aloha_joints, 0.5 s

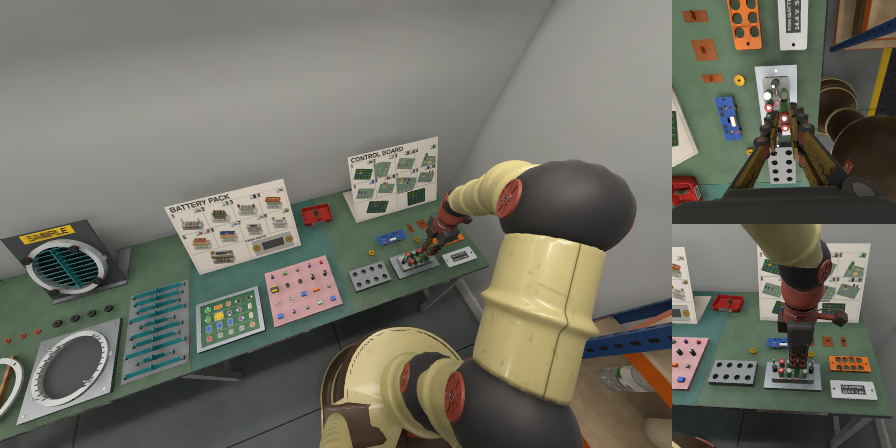R joints 22 -6 57 93 0 36 -128, 452 -173 137, 0 0 -100, -96 -27 0, 16. Torso joints 262. Base. Camera 47 186 941, 56 -3 -83, -5 -100 0
[0.392, -0.104, 0.989, 1.625, 0.000, 0.632, -2.241, 0.12, 0.262, 0.000, 0.000, 0.000]

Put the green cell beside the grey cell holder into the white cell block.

[0.392, -0.078, 1.008, 1.616, 0.000, 0.593, -2.242, 0.07, 0.262, 0.000, 0.000, 0.000]
